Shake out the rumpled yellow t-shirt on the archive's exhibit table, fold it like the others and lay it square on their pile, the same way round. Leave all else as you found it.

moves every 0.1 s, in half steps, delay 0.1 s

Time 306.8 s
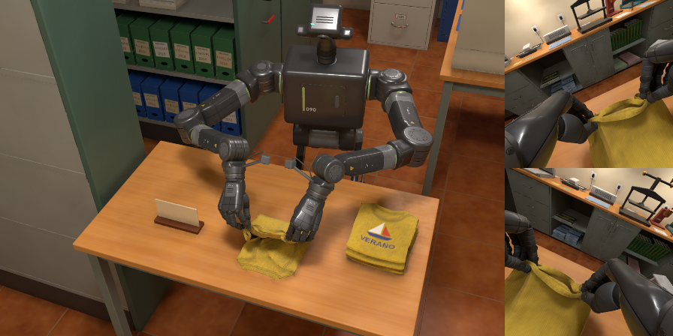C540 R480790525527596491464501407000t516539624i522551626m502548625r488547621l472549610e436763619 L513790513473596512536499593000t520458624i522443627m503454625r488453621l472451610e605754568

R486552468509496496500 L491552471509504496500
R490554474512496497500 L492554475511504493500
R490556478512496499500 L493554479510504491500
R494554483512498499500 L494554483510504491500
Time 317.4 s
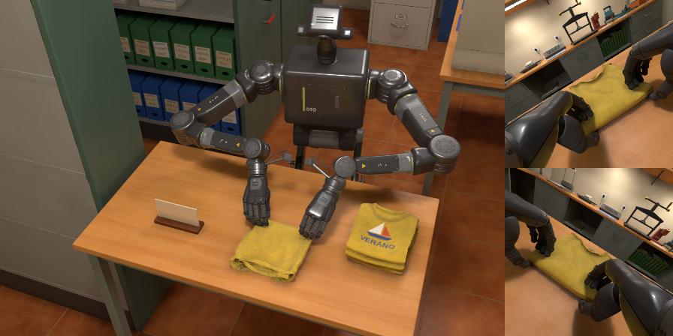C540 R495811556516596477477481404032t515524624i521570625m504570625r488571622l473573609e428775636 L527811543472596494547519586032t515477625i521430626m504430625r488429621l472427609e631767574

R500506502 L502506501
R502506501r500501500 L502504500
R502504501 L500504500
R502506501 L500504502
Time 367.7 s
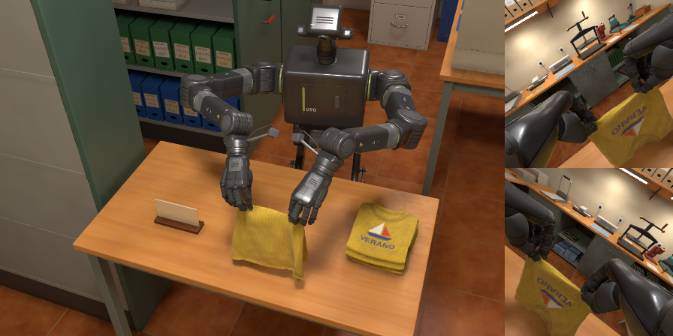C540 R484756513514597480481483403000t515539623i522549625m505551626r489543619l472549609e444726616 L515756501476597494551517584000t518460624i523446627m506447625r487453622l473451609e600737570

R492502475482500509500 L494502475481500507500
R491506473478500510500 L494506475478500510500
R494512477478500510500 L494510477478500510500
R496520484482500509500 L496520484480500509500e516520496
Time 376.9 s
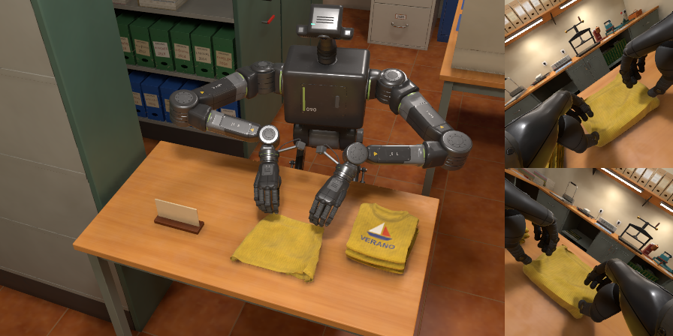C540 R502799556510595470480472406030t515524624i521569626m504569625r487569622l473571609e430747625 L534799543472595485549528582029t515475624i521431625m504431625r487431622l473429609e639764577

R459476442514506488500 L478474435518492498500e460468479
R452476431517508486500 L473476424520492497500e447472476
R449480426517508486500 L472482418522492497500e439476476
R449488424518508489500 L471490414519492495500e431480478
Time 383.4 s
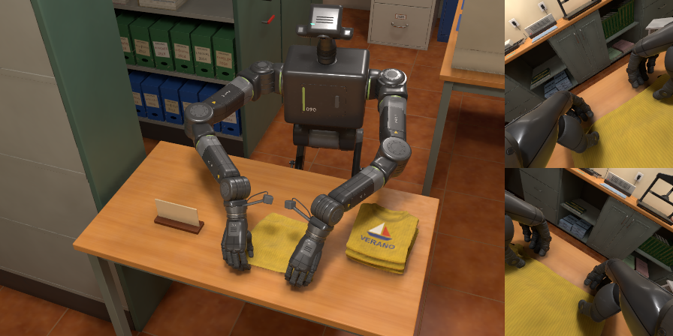C540 R481813515523597498473505404030t515524624i521569626m504569625r488570622l473571609e444752611 L514813502483597514545495589029t515475624i521431625m504432625r488431622l473429609e592764570

R504504507i500494500 L504504507i500504500m500505500r500505500
R504504509t500506500i500494500m500495500r500495500l500495500 L504504509t500495500i500504500m500505500r500505500l500505500
R504504509t500506500i500494500m500495500r500495500l500495500 L504504509t500496500i500504500m500505500r500505500l500505500
R504502509t500506499i500494499m500495500l500495500 L504504509t500496500i500504500m500505500r500505500l500505500
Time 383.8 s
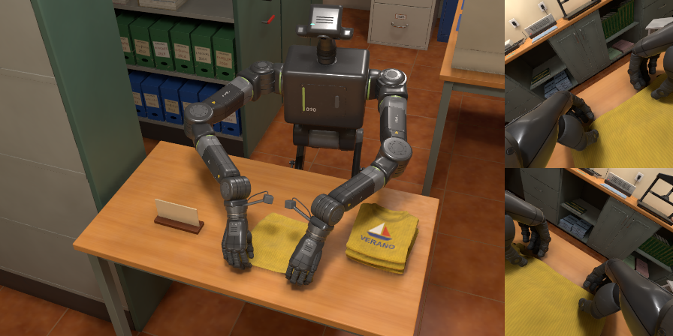C540 R482814516523597498473505404018t515529625i521562626m504563625r487564621l472565609e443752611 L515814503483597514545495589019t515470624i521436625m504437625r488436622l473434609e594764570

R504502509t500505499i500493499m500495500r500496500l500495500 L504504509t500495500i500505500m500505500r500505500l500505500
R502504510t500505500i500494500m500496500r500496500l500495500 L504504509t500495500i500505500m500504500r500504500l500506500
R502504510m500496500r500496500l500495500 L504504509t500495500i500505500m500504500r500504500l500506500
R502504510t499503500i500495500m500496500r500496500l500495500 L506504509t500495500i500505500m500504500r500504500l500506500
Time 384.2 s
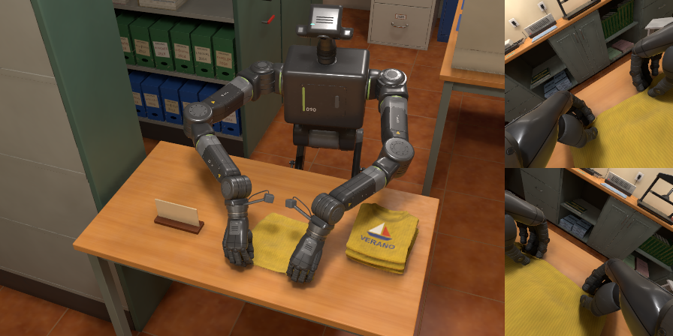C540 R482814517523597499473505404005t516535624i521554626m504557625r488559621l472559609e443752612 L515814504483597514546495589008t515465625i521442625m504443625r488442621l472441609e595764570

Rt499505500i500494499m500496500r500496501l500495500 L504504509t500495500i500505500m500504501r500504500l500506500
R504504507t500505500i500494499m500496501r500496501l500495500 Lt500494500i500505500m500504501r500504500l500506500
R503504505t500505500m500496501r500496500l500495500 Lt500494500i500506500m500505500r500504500l500505500
Rt500506500m500495500r500495500l501496500 Lt500492499i500506499m500505500r500504500
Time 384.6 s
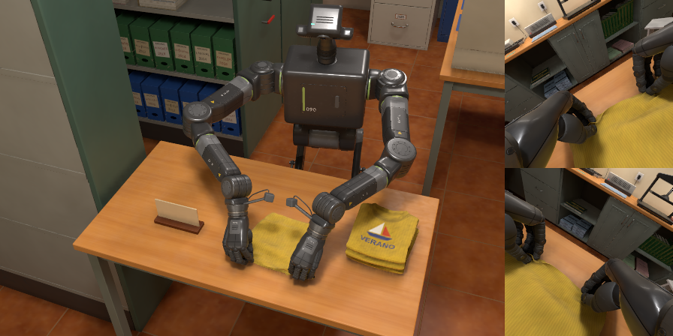C540 R482814518523597498473505404000t515539625i521550625m504552625r488554622l472552609e442752612 L515814505482597514545495589000t515461625i521446626m504447626r488446621l472449610e596764570

Rt500507499m500495500r500495500 Lt500495499i500507498m500506499r500504500
R503506503t501508499r500495500 Lt501481493i499511496m500505498r500505500
Rt502518493i499490496m500497498l500499500 Lt503464483i497520491m501509495
Rt505534483i497481491m501493495 L503504503t506451470i496527486m501512492
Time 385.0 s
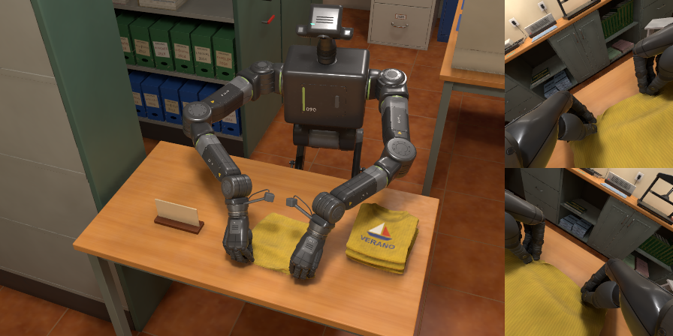C540 R482814518523597499473505404000t514540626i521549625m504547625r488549622l473549609e442752612 L515814505482597514545495589000t516461626i522448626m504450626r488451622l472451610e596764570

Rt508546471i496474486m501489493
Rt508543472
hold
Rt508539474
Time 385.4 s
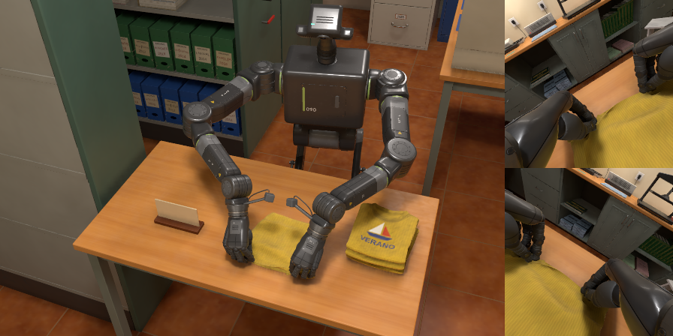C540 R482814518523597499473505404000t513548623i522548625m505547624r488546621l472549609e442752612 L516814505483597515545495589000t516457625i523448626m507450625r488453621l472451610e596764570

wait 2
R501496504 L500496502
R501488504 L501486504
R503476503 L501474504
R503462503t507536477i496476487m501489494 L503462503t504461478i496523488m498511494
R503454505t506529483i497480490m500491495 L503456505t503469484i497519491m497509495
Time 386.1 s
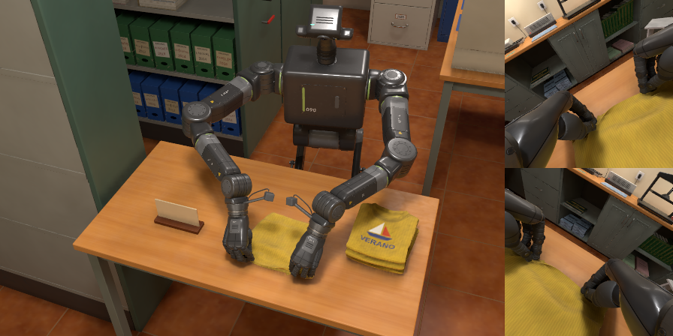C540 R482812518523597499473506404000t513548623i522548625m505548625r488547621l472549609e442751612 L516812505483597515545494589000t516456625i522448626m507450625r488453621l472451610e597763570

R504454507t505522489i497485493m501494497 L504454507500498502500t502477490i497515494m497506497
R505456511t505519491i498486494m502495498 L504454509i498515494
R505456513t506523488i497484492m502494497 L505454511t503478491
R508458515t506528485i497481491m501492496 L508458515
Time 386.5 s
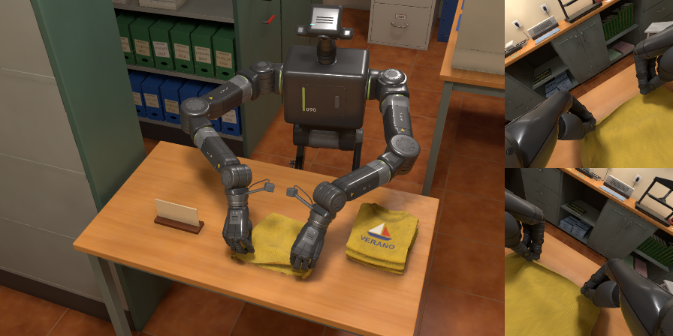C540 R483803519523597499473505404000t513548623i521549625m503548625r488547621l472549609e440747614 L516803506482597515545495589000t515456625i523448626m505450625r488453621l472451610e599759569

R508460517t507532482i498478489m502491495e496478507 L508460517
R508468515t502495501i499502500m501503500r500504500l500504500e497480505 L508470515i495512495m500507497
R505476511t502494502 L505478511
R504488507 L504488507
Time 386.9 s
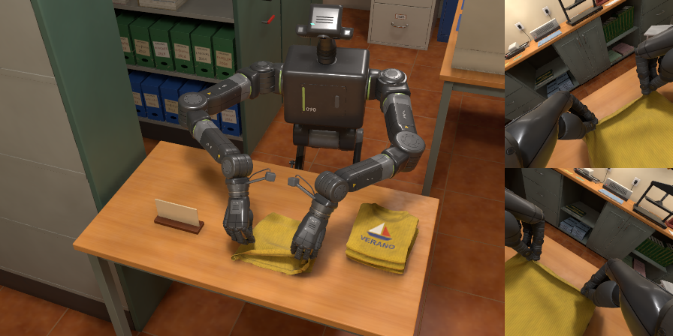C540 R484796522523597499473505404000t513548623i522550625m504549625r488549621l473550609e439743615 L517796508482597515545495589000t514455624i523450626m504449625r488453621l472451610e602757569

Rt503516492i499489496m500496498 Li498513494
Rt503512494i500491497m500497499
Rt502503498i500495499m500499500
Rt500494501i500501501m500501501 Lt503479491
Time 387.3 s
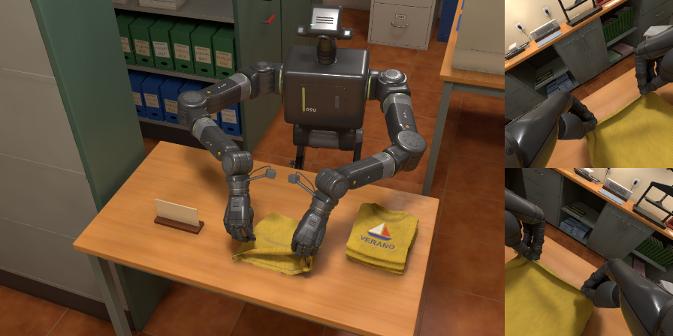C540 R484796522523597499473505404000t513550622i523549625m503550625r488551621l472553609e439743615 L517795509482597515545495589000t514455624i523450626m504449626r488453621l472451610e602756568

Li496512495
Rt500494501i500502501
Rt500496500i500501500m499502501
Rt500497500
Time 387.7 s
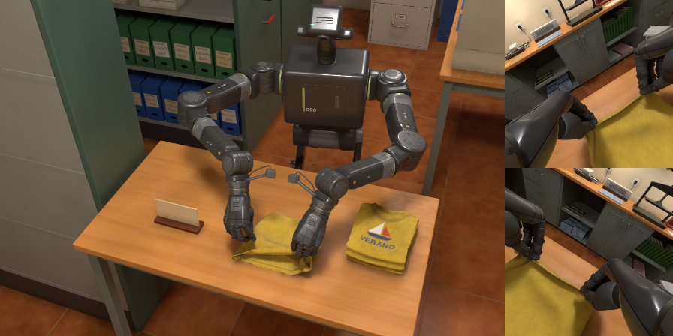C540 R484796522523597499473505404000t513547622i523550626m503550625r488551621l472553609e439743615 L517795509482597515545495589000t514455624i522450626m504449626r488453621l472451610e602756568

Rt500499500
Rt500499500
hold
Rm500499499
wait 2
Rm501499500
hold
Rt501500500
Ri500499500
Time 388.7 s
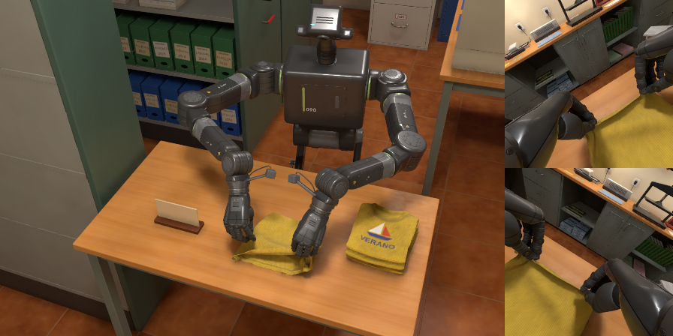C540 R484796522523597499473505404000t513545621i523551626m503551626r488551621l472553609e439743615 L517795509482597515545495589000t514455624i522449626m504449626r488453621l472451610e602756568

hold
hold
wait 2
Rt500501501
Ri499499500
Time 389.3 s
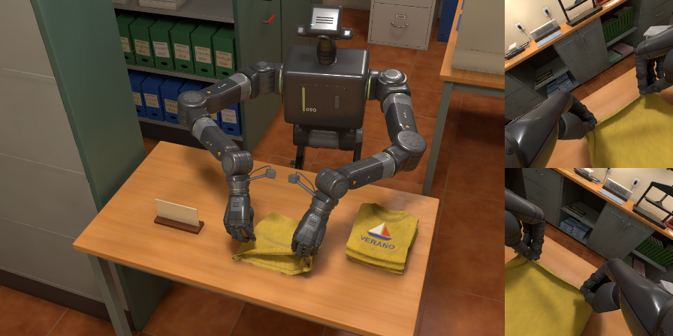C540 R484796522523597499473505404000t513545621i523550626m503551626r488551621l472553609e439743615 L517795509482597515545495589000t514455624i522449626m504449626r488453621l472451610e602756568

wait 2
Rt500499500i499500500
Ri500501500
hold
Rt501500500i500499500
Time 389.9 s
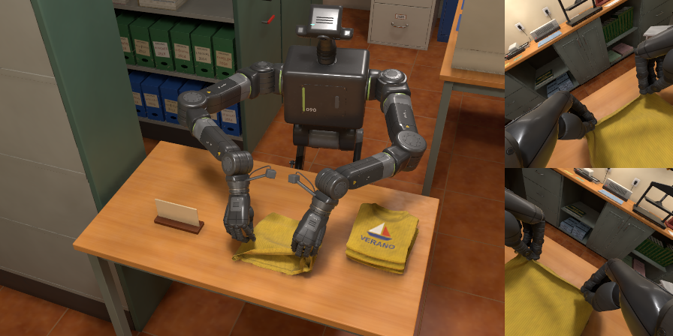C540 R484796522523597499473505404000t512545622i522550626m503551626r488551621l472553609e439743615 L517795509482597515545495589000t514455624i522449626m504449626r488453621l472451610e602756568

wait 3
Rt500501500i500499500
Rm501498499
hold
Rt500499500
Rm500499499
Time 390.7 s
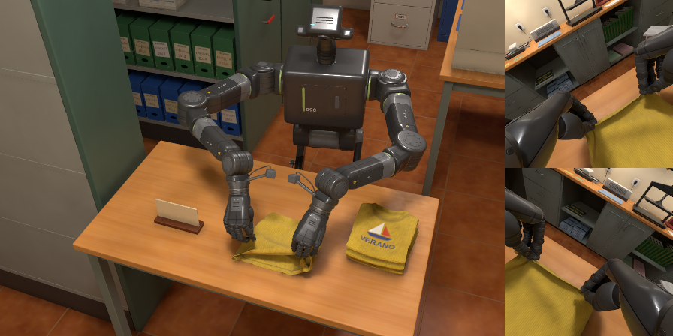C540 R484796522523597499473505404000t513545622i523550626m503551626r488551621l472553609e439743615 L517795509482597515545495589000t514455624i522449626m504449626r488453621l472451610e602756568

hold
Rt500501499
Rm500498499
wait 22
R502500500
R499506496t500497501i501503501m500502500r500503501l500503500
R498514492t500487502i501512502m500510501r500510501l499509500
R496520491t500480502i502517502m500511500r500514500l500517500
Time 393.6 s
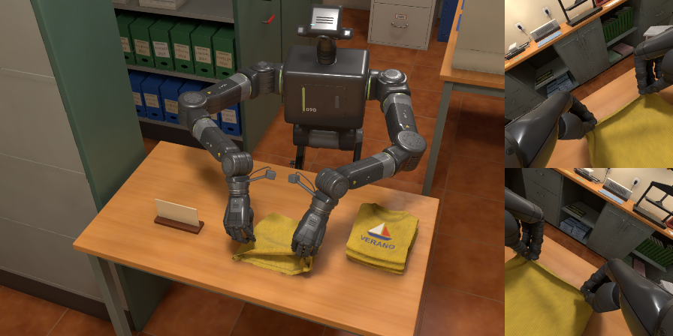C540 R484797522523597499473505404000t513544622i523551626m503552626r488552622l472554609e439743615 L517795509482597515545495589000t514455624i522449626m504449626r488453621l472451610e602756568

R498524490t501482501i500517501m501515500r500510499l500514500
R498526492i499508498r500510500
R499526494i498507498l500504500
R499528494t501499500i499504498
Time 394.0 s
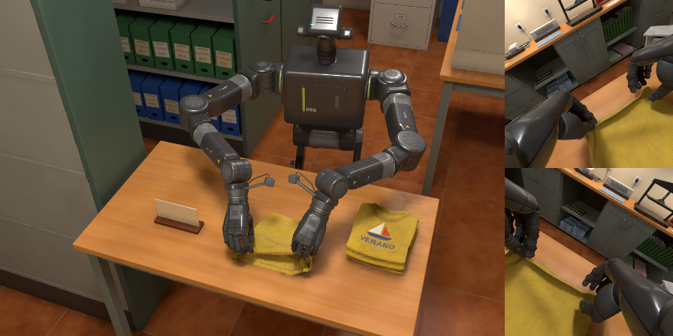C540 R483802519523597499473506404028t513524623i523566626m504568626r488568622l472570609e441746614 L517795509482597515545495589000t514455624i522449626m504449626r488453621l472451610e602756568

R499528496
R500530500i499501499m500500499
R500528502t501501501i499500500
R500526502
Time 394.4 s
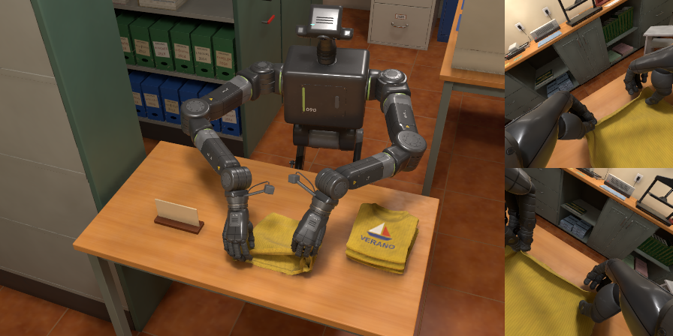C540 R483809519523597499473506404030t514524624i521570625m504568625r488569622l472571609e441750613 L517795509482597515545495589000t514455624i522449626m504449626r488453621l472451610e602756568

R502520501
R502514501
R502506501e503498497
hold
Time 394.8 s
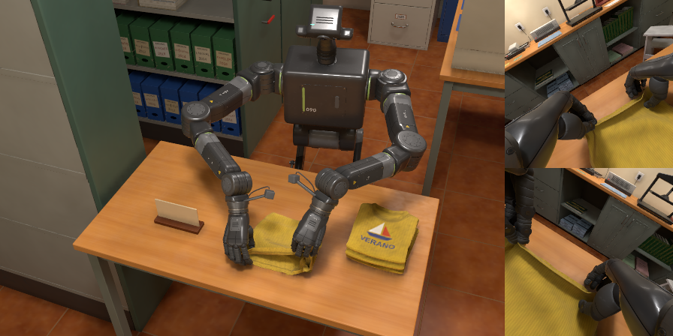C540 R483812519523597499473506404029t515525624i521569626m504569625r488569622l472571609e441751613 L517795509482597515545495589000t514455624i522449626m504449626r488453621l472451610e602756569

hold
hold
hold
hold
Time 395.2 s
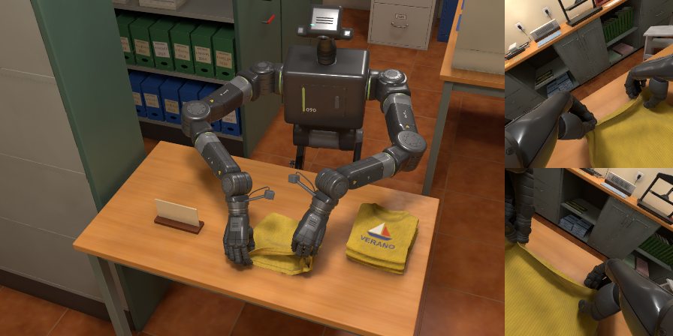C540 R483812519523597499473505404029t515525624i521569626m504569625r488569622l472571609e441751613 L517795509482597515545495589000t514455624i522449626m504449626r488453621l472451610e602756568

hold
R501496504t500505500i500494500m500496500r500495500l500495500
R501496506i500493500r500494500
Rt500505500i500493499m500496500r500494500l501494500
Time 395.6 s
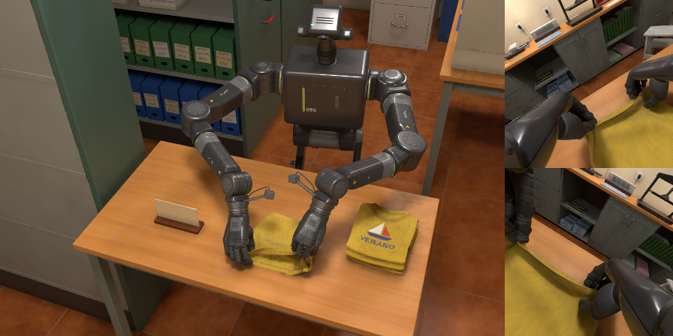C540 R483812519523597499473506404025t515527625i521566626m504567625r488567622l472569610e441751613 L517795509482597515545495589000t514455624i522449626m504449626r488453621l472451610e602756568

R503498505t500505500i500493499m500495500r500494500l501494500
R503498505t500504500i500494500r500494500l500494500
R503498505t500505500m500495500r500494500l500494500
R501496506t500505500i500495500m500495500r500494499l500494500
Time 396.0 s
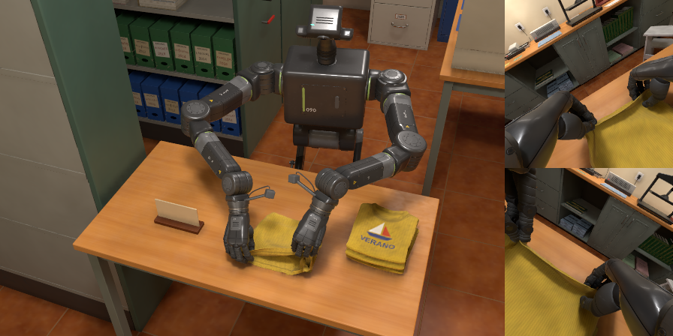C540 R483812520523597499473505404012t515532625i521558626m504561625r488559622l472561610e441750613 L517795509482597515545495589000t514455624i522449626m504449626r488453621l472451610e602756568

R503496505t500505500i500494500m500495500r500494499l500494500
R504496507t500505500i500494500m500495500r500494500l500494500
Rt500505500i500494499m500495500r500495500l500494500
Rt500505500i500494499m500495500r500495500l500494500
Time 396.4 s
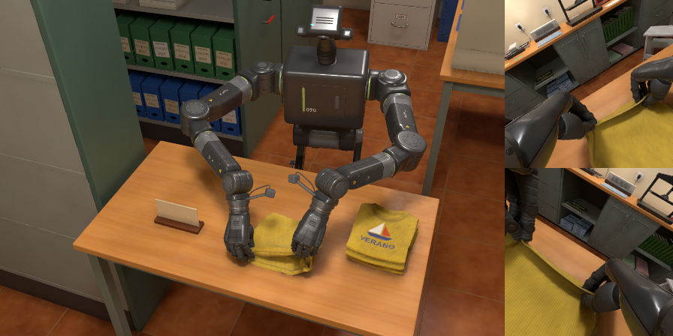C540 R483812521523597499473505404000t515538625i521552626m504554625r487551622l472553610e440750614 L517795509482597515545495589000t514455624i522449626m504449626r488453621l472451610e602756568

Rt500507500m500495500r500496500
Rt500508499m500495500
Rt500507498i499497499m500499499
Rt502522491i498488495m501494496
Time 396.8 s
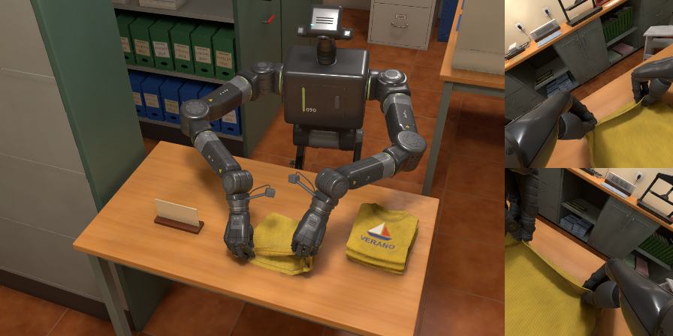C540 R483812521523597499473505404000t514540626i522552626m504552625r487547622l472549610e440750614 L517795509482597515545495589000t514455624i522449626m504449626r488453621l472451610e602756568

Rt505538481i497479490m501490494
Rt508547471i496472486m501486493
hold
Rt508544472
hold
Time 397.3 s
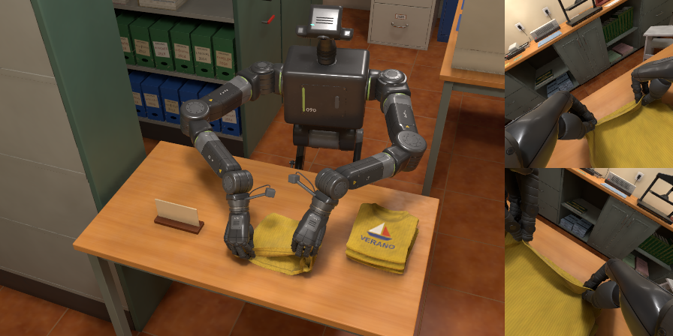C540 R483812521523597499473505404000t515543625i523550626m508551626r487547622l472549610e440750614 L517795509482597515545495589000t514455624i522449626m504449626r488453621l472451610e602756568

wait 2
R501490504
R503482503
R503468503500498498500
R505460503
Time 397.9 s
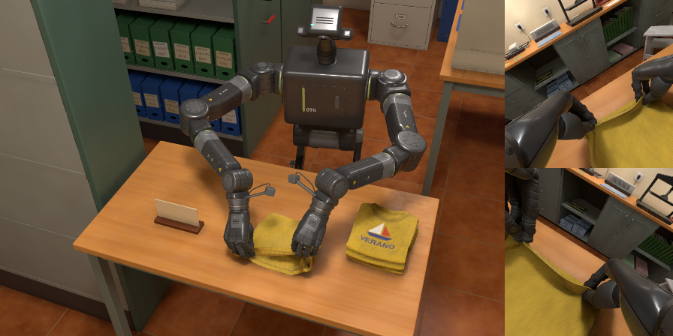C540 R483809521523597499473506404000t515543625i522550626m508551626r487547622l472549610e440749614 L517795509482597515545495589000t514455624i522449626m504449626r488453621l472451610e602756568

R503452505
R504452507498500500500
R504452509
R504456509
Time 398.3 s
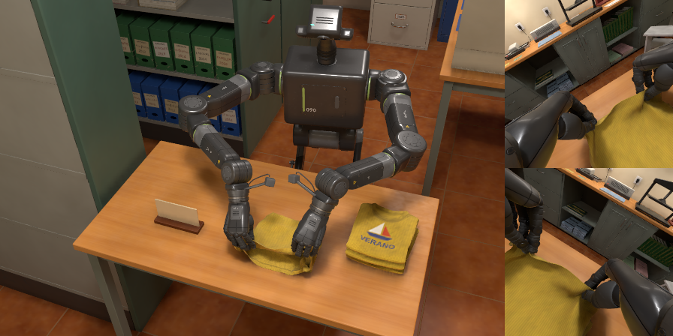C540 R484801522524597498473505404000t515543625i522550626m508551626r487547622l472549610e439746615 L517795509482597515545495589000t514455624i522449626m504449626r488453621l472451610e602756568

R504462509
R504472507e500484502
hold
R503494503
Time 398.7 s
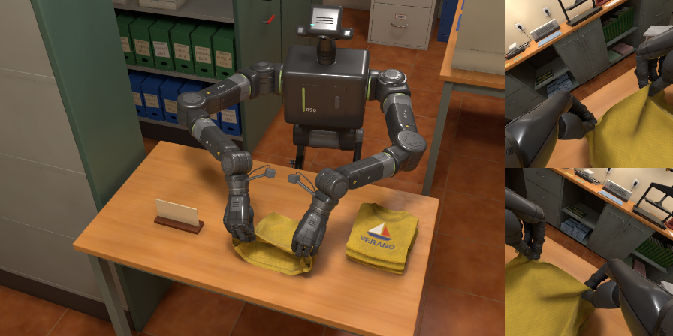C540 R484795523524597498473505404000t515543625i522550626m508551626r487547622l472549610e438744616 L517795509482597515545495589000t514455624i522449626m504449626r488453621l472451610e602756568

hold
hold
hold
hold
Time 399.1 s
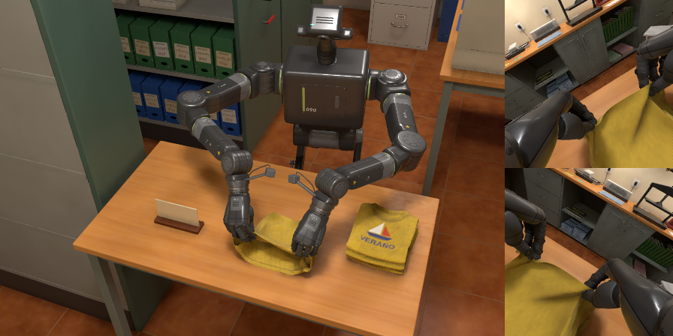C540 R484795523524597498473505404000t515543625i522550626m508551626r487547622l472549610e438743616 L517795509482597515545495589000t514455624i522449626m504449626r488453621l472451610e602756568

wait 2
R504494509 L504494509
R509492518 L508490517
R514490534 L512484526e522490499
R519490543 L515480536
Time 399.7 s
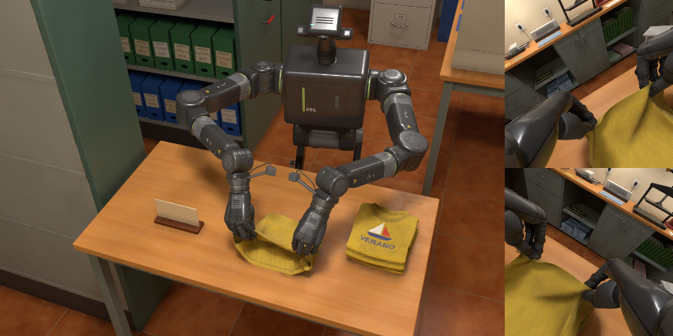C540 R485795525524597498473505404000t515543625i522550626m508551626r487547622l472549610e438742617 L518794510482597515545495589000t514455624i522449626m504449626r488453621l472451610e603756568

R520490551 L519482543
R523492552 L520488547
R523496552502496500500 L522492548500504498500t504477490i497514494
R523500552502492501500e484492520 L520494551500508498500t504478490
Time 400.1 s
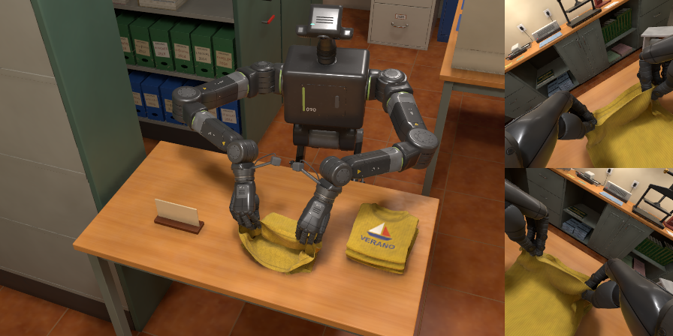C540 R489793534524597498473505404000t515543625i522550626m508551626r487547622l472549610e434741621 L521792518482597514545495589000t514455624i522449626m504449626r488453621l472451610e611755569

R521502553500490502500 L520498551500510498500t504479491i499514494
R520502549500492502500 L520498549500508498500t506477490i502516494m501508496
R518504539500494502500 L518498539500506498500
R513502528502496501500 L513498530t505479491i500514494m501508496
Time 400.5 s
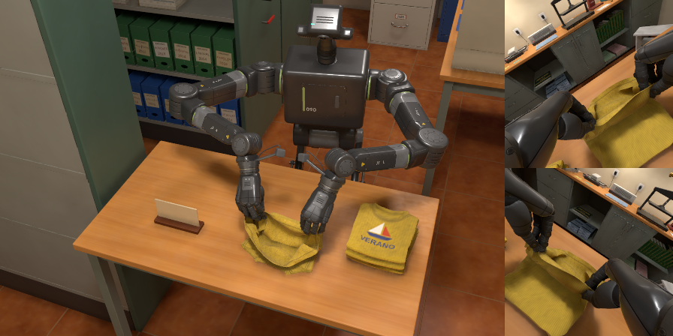C540 R493794545522597500479505402000t515543625i522550626m508551626r487547622l472549610e431741625 L525791528484598514550495587000t512455624i520449626m504449626r488453621l472451610e619755570

R508502515 L508498517502504500500
L504498507
R502498501500498500500
hold
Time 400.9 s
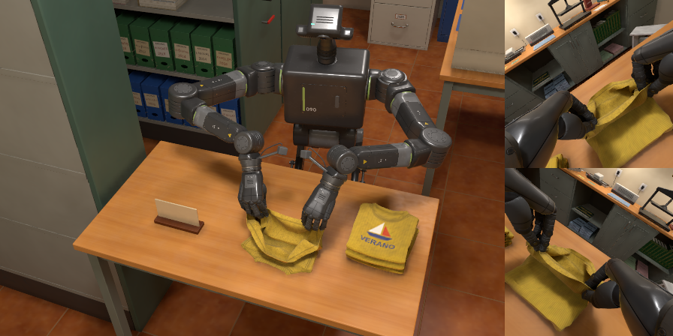C540 R494795546522598501480505402000t515543625i522550626m508551626r487547622l472549610e431741625 L526791530485598515551495586000t514455624i523450625m504448627r488453621l472451610e621756570

hold
hold
hold
R500498502
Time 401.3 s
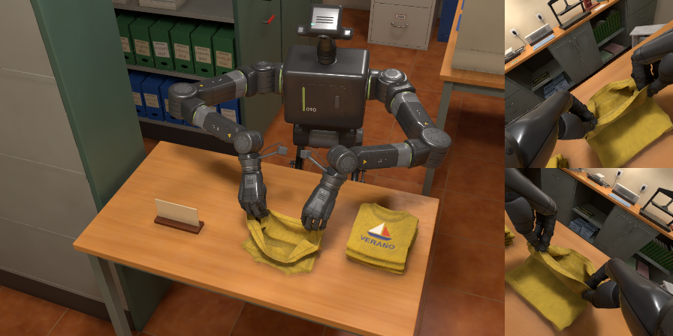C540 R494795546522598501481505402000t515543625i522550626m508551626r487547622l472549610e431741625 L526791530485598516551494586000t514455624i523450625m504448627r488453621l472451610e620756570

R500492502e500508500 L500492502
R501478504498500500500e500524502 L500476502498500500500e491508506
R503458503e503528505 L501456504e485508514
R501444504e510522506 L501444504e480504517
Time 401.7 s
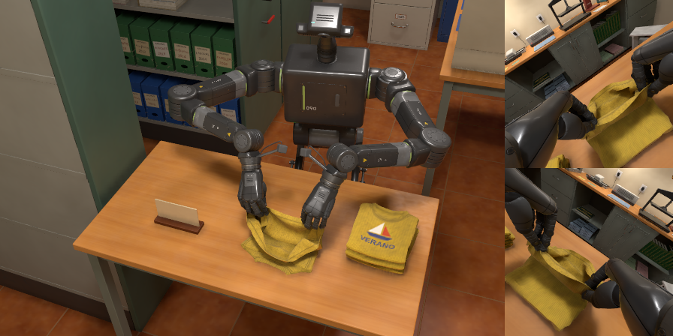C540 R494792546522598500481505402000t515543625i522550626m508551626r487547622l472549610e430742626 L526789530485598515551495586000t514455624i523450625m504448627r488453621l472451610e620755570

R502436501e515516503 L501438504e476494518
R500446502e517510502 L502448501e476490518
R502452500e519506502 L502452500e478486518
R502458500e519506504 L502458500e478486518
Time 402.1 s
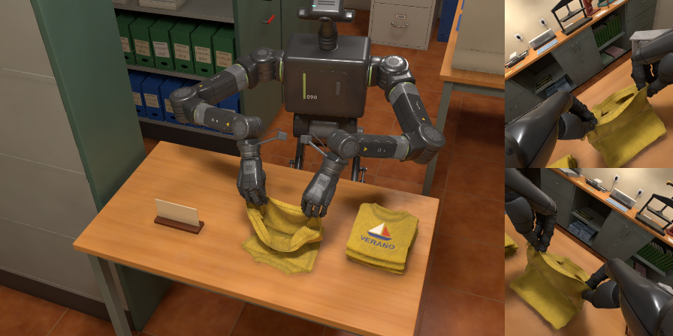C540 R494781547522598500481505402000t515543625i522550626m508551626r487547622l472549610e432746627 L526777531484598515551495586000t514455624i523450625m504448627r488453621l472451610e616755574

R502468500e521512503 L500468502e478492520
R500482502e521522503 Le478502518
R500496502e516524500
L502502500
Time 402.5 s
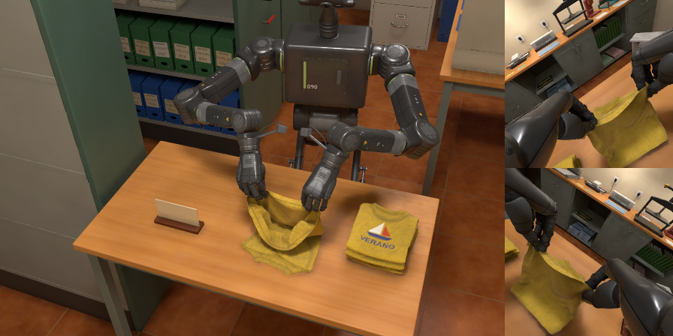C540 R494776546522598500481505402000t515543625i522550626m508551626r487547622l472549610e437749628 L526773531485598515551495586000t514455624i523450625m504448627r488453621l472451610e612754578

R502498500500500500500
L502494500500500500500
hold
hold
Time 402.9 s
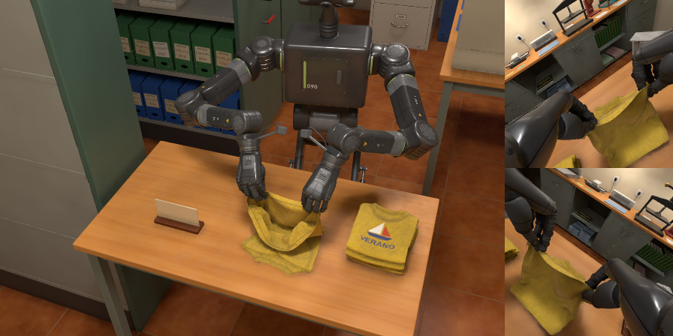C540 R494776546522598500480505402000t515543625i523550626m508551626r487547622l472549610e437750628 L526773530485598515551495586000t514455624i523450625m504448627r488453621l472451610e611754578

L501496504
hold
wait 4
R505494511 L505494511
R509492520502498501500 L509490520501502498500
